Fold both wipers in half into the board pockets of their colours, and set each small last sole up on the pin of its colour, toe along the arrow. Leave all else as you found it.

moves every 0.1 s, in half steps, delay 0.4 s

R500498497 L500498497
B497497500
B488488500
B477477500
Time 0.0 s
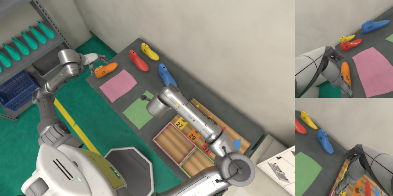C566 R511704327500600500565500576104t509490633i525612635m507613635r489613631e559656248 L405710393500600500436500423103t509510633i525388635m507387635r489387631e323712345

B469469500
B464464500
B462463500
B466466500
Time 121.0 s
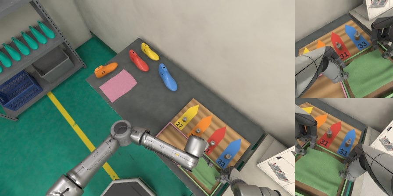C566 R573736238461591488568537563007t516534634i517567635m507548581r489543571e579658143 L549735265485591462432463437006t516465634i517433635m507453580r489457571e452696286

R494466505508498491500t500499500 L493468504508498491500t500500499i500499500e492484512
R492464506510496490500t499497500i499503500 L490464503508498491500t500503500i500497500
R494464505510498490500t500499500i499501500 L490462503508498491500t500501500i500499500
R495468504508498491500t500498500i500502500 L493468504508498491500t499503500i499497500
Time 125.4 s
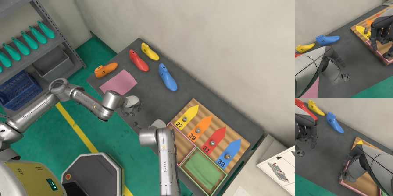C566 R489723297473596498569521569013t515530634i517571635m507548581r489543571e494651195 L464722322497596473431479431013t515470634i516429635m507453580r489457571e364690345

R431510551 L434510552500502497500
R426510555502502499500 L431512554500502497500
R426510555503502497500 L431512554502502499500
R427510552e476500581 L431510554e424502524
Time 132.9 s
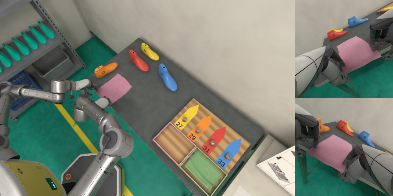C566 R409744343496598520571489570019t515526634i516575635m507548580r489543571e456657269 L386744367520598496429511430020t514475634i516424635m507453580r489457571e269703348

R497508497519500479500t499495500i500505500 L500508497518500480500t499504500i500496500
R499510496519500479500t500498500i500501500 L501510494518500480500t500502500i500498500
R499508496518500480500t499496500i500504500 L499510496519500482500t499505500i500495500
R499508496518500480500t500499500i500501500 L499510496520498481500t500502500i500498500
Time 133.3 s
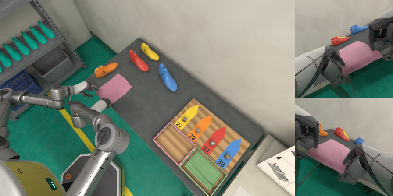C566 R410746343508595532569472567025t514523634i516579635m507548580r489543571e451658272 L386745367532594508432529433025t514478634i516420635m507453580r489457571e264710343

R499508496519500482500t499496500i500505500 L500508497519498479500t499505500i500495500
R497508497517500483500t500498500i500502500 L500508497516500482500t500502500i500498500
R499506498514502486500t499495500i500504500 L500508497514500486500t499505500i500496500
R500504497508502491500t499495500i500504500 L500506497508500491500i500497500
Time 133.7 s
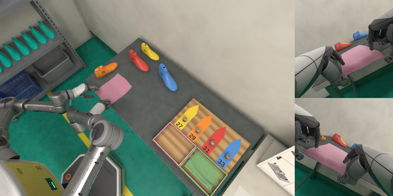C566 R410747344521587544563453562030t513519634i516583635m507548580r489543571e445660276 L386747367545587520437547438031t513482634i516416635m507453580r489457571e261722335

R500500497 L500502497505500496500
R502498499502500499500
R500498497
hold
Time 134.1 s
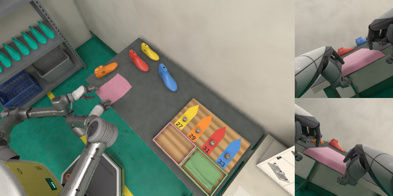C566 R410749344530579554557440556036t513515634i516586635m507548580r489543571e438664280 L387748367555578530444560444037t513486634i516412635m507453580r489457571e260736323

R502500499 L502498499
R503500500 L503500500
R507504502 L506502501
R508506504 L508504504e508500506
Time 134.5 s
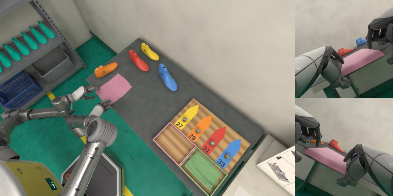C566 R410749344531578555556439555040t512512634i516589635m507548580r489543571e437665280 L387748367555578531444562445039t512488634i516411635m507453580r489457571e260738321

R508506506 L511504507
R509504508 L509504508
R510500510 L510504510
R512498511 L512500511
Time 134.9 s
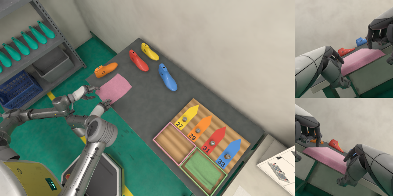C566 R412750345531578554556439555040t512512634i516589635m507548580r489543571e437666280 L388749368555578531444562445039t512488634i516411635m507453580r489457571e261738321

R510498510 L512498511
R509498508 L509496508
R505496503 L505496503
R502494499 L502494499
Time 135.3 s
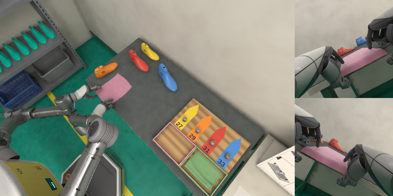C566 R414751348531578554556439555040t512512634i516589635m507548580r489543571e438666280 L390750371555578530444562445039t512488634i516411635m507453580r489457571e264739323

R499490496 L499490496
R498484494 L498484494
R498482494 L496480493
R495480494 L496480493
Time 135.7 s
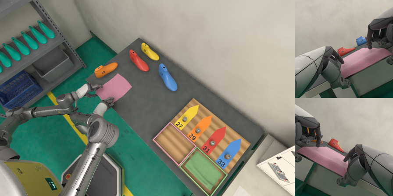C566 R415751349531578554556439555040t512512634i516589635m507548580r489543571e439666280 L392750373555578530444562445039t512488634i516411635m507453580r489457571e265739324

R495478494 L498480494
R499478496 L499478496
R502480499 L500480497
R502484499 L500484500
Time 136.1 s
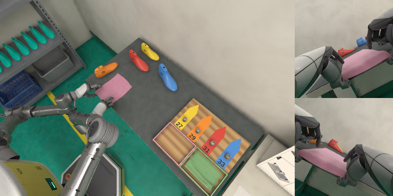C566 R414747348531578555556439555040t512512634i516589635m507548580r489543571e439663280 L391747372555578531444562445039t512488634i516411635m507453580r489457571e264737325

R502490499 L499488498
hold
hold
hold
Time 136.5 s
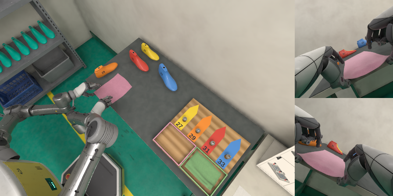C566 R414744348531578555556439555040t512512634i516589635m507548580r489543571e439660279 L391743371555578531444562445039t512488634i516411635m507453580r489457571e264735327

hold
hold
R502498496
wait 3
R498500494 L499498496
R496502493t500502500i500498500 L496500493t500499500i500502500
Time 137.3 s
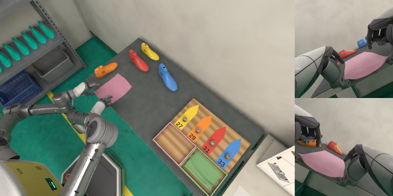C566 R414743348531578555556439555040t512512634i516589635m507548580r489543571e440659279 L391742371555578531444562445039t512488634i516411635m507453580r489457571e263734327

R496502493 L496502493t500498500
R496502493t500507499i500493499m500499498r500500499 L496502495t500493500i500507500m500500499r500499499
R498502494t500501500i500498500m500499500r500500501 L496502495t500499500i500502500m500500501r500499500
R496502495t500503500i500496500 L495502494t501497500i500504500r500500501
R496502495i500496500r500500501 L496502493i500505500m500500501
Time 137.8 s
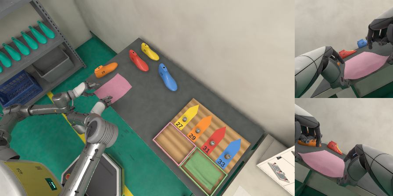C566 R414743347531578555556439555040t512512634i516589635m507548580r489543571e439660279 L390743371555578531444562445039t512488634i516411635m507453580r489457571e263734327

R498502494t500504500i500495500 L498502494t501497500e497498500
R496502493t501506500i500495500 L498502494t501494500i500505500e497496500
R496502493i500496500 L496502495t502492500i500505500e496500498
R495502494t501506500i500496500 L495502494t502490500i500505500
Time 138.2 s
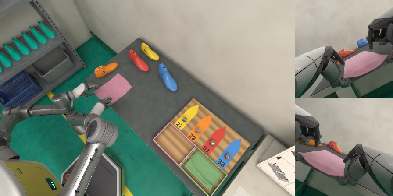C566 R413744347531578555556439555033t513516634i516584635m507547580r489543572e439661279 L389744370555578531444562445033t513484634i516416636m507453581r489456571e262735326

R495502494i500496500 L496502493t501492500i499505500
R498502494t501507500i500496500 L496500493t501497500i500505500
R498502494i500495500 L496500493t501497500i500506500
R495502494t501507500i500492500 L496502495t500497500i500506500
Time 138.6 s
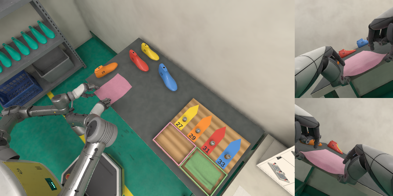C566 R413745346531578555556439555024t514522634i516578635m507546580r489543572e438661280 L389745369555578531444562445024t514478634i517422636m507453581r489457572e261735325

R495502494t501505500i500495500 L496502495t501495500i500506500
R495502494t501507500i500495500 L495502494t501493500i500506500
R498502494t501504500i501495500 L496502493t501497500i501506500
R499500496t501504500 Lt501497500
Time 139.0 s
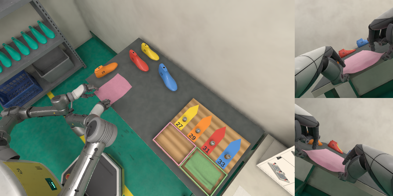C566 R412746345531578555556439555014t515529634i516572635m507546580r489543572e438662280 L388745368555578531444562445013t515470634i517429636m507453581r489457572e260735324

Rt500501500i500498500
Rt500506498i500494498m500501498r500500498 Lt500495499i501506498m500500499r500500499
Rt500501500i500499500m500501500r500500499 Lt500500501i500502500
Rt500503501i500497501 Lt500498500i500504500
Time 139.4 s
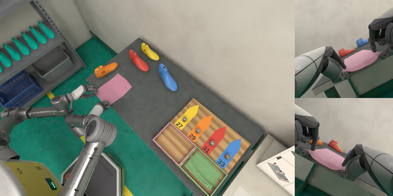C566 R411747344531578555556439555005t516536634i517566635m507546580r489543572e437663280 L387746368555578531444562445003t516464634i517436636m507453581r489457572e260736323

Ri500499501r500500501 Lt500497501
Rt501504500i501495500 Lt501495500i501505500
Rt501506500i501494500 Lt501495500i501505499
Rt501506500 Lt501494500i501505499
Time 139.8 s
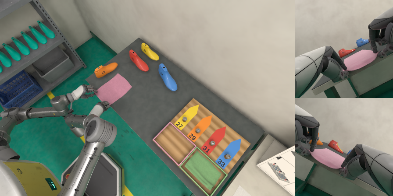C566 R411747344531578555556439555000t517540633i517561634m507547579r489543571e437663280 L387746368555578531444562445000t517462634i518441635m507453580r489457571e260736323

Rt501506500i501494499 Lt501493500
Rt502508499i501493498 Lt501492499
Rt501512496i501489496m500500499r500500499 Lt501492497i501506498
Rt502520493i503481493m500500496r500500497 Lt502484495i502515495m500500498r500500498
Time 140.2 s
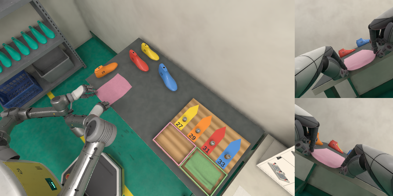C566 R411747344531578555556439555000t517542635i518558636m507547580r489543571e437663280 L387746368555578531444562445000t517459635i518444636m507453580r489457571e260736323

Rt503525490i504475490 Lt503477491i504522491m500500496r500500497
Rt503525490m500500497r500500497 Lt503475490i504524490r500500497
Rt503525490i503476490m500500497r500500497 Lt503475490m500500497r500500497
Rt503525490m500500497r500500497 Lt503475490m500500497r500500497
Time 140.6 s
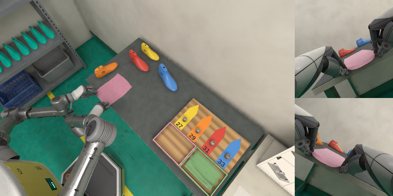C566 R411747344531578555556439555000t517543636i517558636m507548580r489543571e437663280 L387746368555578531444562445000t517458636i518443636m507453580r489457571e260736323

Rt503525490m500500497r500500497 Lt503475490m500500497r500500497
Rt503525490m500500497r500501497 Lt503475490m500500497r500499497
R500496497t503525490m500500497r500501497 L500494497t503475490m500500497r500499497
R500492497t503526490m500500497r500501497 L502490499t503475490m500500497r500499497
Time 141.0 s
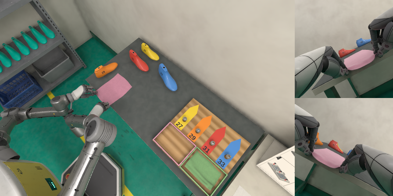C566 R411747344531578555556439555000t517543636i519557636m507548574r489543566e437663280 L387746368555578531444562445000t517457636i518444636m507453575r489457566e260736323

R502488499t503526490m500500497 L502488499t503475490m500500497
R502486499t503526490m500501497r500501498 L502486499t503475490m500499497r500499498
R502484499t503526490 L502486499t503475490
R503484500t503526490r500502499 L503484500t503475490m500499499r500498499
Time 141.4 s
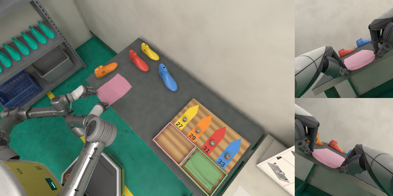C566 R411746344531578555556439555000t517543636i519557636m507548570r489544562e437662280 L387745368555578531444562445000t517457636i518444636m507453571r489456562e260735323

R504482502498500501500t503526490 L505482503498500501500t503475490
R507478505495500504500t503526490 L507478505495500504500t503475490
R511474507495500507500t503526490 L511472507494500505500t503475490
R512470508495500507500t503526490 L512470508495500507500t503475490
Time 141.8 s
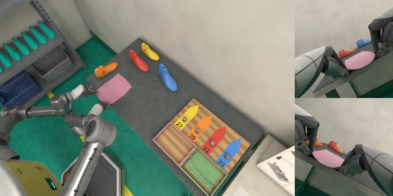C566 R411743345531578555556439555000t517543636i519557636m507549568r489546560e438660280 L387743368555578530444562445000t517457636i518444636m507452568r489454560e260734325

R512470508495500507500t503526490 L512470508495500507500t503475490
R512470508495500507500t503526490 L512470508494500508500t503475490
R513470510492500506500t503526490 L512470508494500508500t503475490
R512474508492500506500t503526490 L509472508494500505500t503475490e514458533
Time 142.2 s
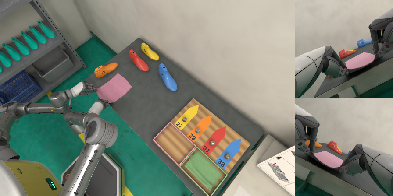C566 R413739346529580552558442557000t517543636i519557636m507549568r489547560e440656278 L389739370553580528442558443000t517457636i518444636m507452568r489453560e261729330

R508480504497500505500t503526490 L508478506495500504500t503475490
R504486502t503526490 L505484503t503475490
Rt503526490 Lt503475490
R500496497498500501500t503526490 Lt503475490
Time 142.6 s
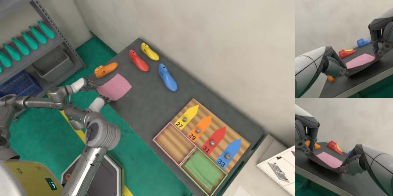C566 R415733349525585547561449560000t517543636i519557636m507549568r489547560e445649274 L392732372549584523439552440000t517457635i518444636m507452568r489453560e265718340

Rt503526490 Lt503475490
Rt503526490 Lt503475490
Rt503526490 Lt503475490
Rt503526490 Lt503475490
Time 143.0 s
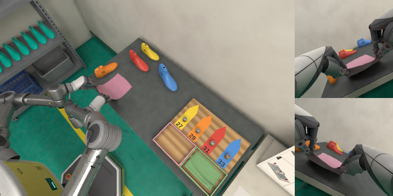C566 R416731349523586546562450561000t517543636i519557636m507549568r489547560e446648273 L392731373548585522439550439000t517457635i518444636m507452568r489453560e266716341

Rt503526490 Lt503475490
R502498499t503526490 L500496497t503475490
R503494500t503526490 L503492500498500501500t503475490
R506486501498500501500t503526490 L505486503498500504500t503475490
R509476505497500505500t503526490 L509476505495500507500t503475490
R512468508494500508500t503526490 L514466507494500508500t503475490
R517460512492500509500t503526490 L514458511492500509500t503476490
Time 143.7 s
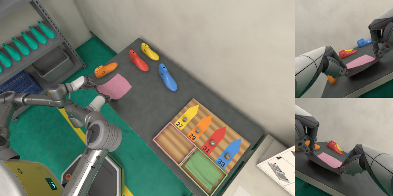C566 R416731349523586546562450561000t517543636i519557636m507549568r489547560e446648273 L392731373548585522439550439000t517457635i518444636m507452568r489453560e266716341

R517454514490500510500t503526490 L514454514492500509500t503476490
R517452514490500510500t503526490 L517454514492500509500t503476490
R517452514490498510500t503526490 L517454514490500510500t503475490
R517452512490500510500t503526490 L516450513490500510500t503475490
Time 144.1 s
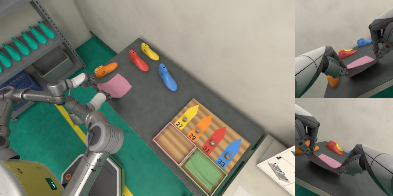C566 R418725352519589542564456563000t517543636i519557636m507549568r489547560e450643270 L395724376543589518436544437000t517457635i518444636m507452568r489453560e270707348

R518450509490500510500t503526490 L516446510490500510500t503475490
R516446507489500512500t503526490 L514442507489500512500t503475490
R515440506489500514500t503526490 L514440504487500513500t503475490
R514438501489500514500t503526490 L513438503487500513500t503475490
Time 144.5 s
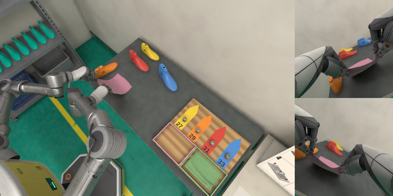C566 R422716355513592536567465566000t517543636i519557636m507549568r489547560e453639266 L398716379537592512433535434000t517457635i518444636m507452568r489453560e274698352

R513438500487498513500t503526490 L513436500489500514500t503475490e542444517
R515440496487498513500t503526490 L513438497489500514500t503475490e544444516
R514442491489500514500t503526490 L515442490489500512500t503475490
R516448482490500510500t503526490 L515448480490500510500t503475490
